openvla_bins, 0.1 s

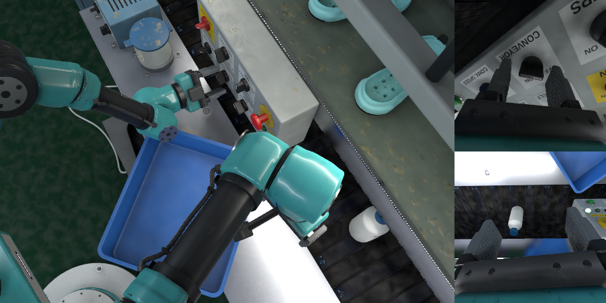R 110 112 736, 1 35 94, -62 -73 28, 94. L -29 -188 1100, 87 -41 27, -27 -86 -43, 51. Camera 1117, -1 -35 -94

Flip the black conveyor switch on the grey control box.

128 128 128 128 128 128 255 130 128 128 128 128 128 139
